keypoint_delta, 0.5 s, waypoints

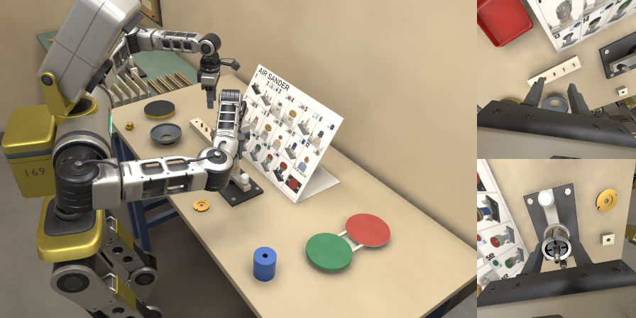R -19 832 1068, 0 100 -1, -83 0 -55, 49. L -90 772 1318, 0 100 0, -12 0 -99, 46. Base. Camera 934, 0 62 79, 100 0 0

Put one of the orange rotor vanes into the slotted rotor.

R499500500513500508489500491 L500500500 B500500500
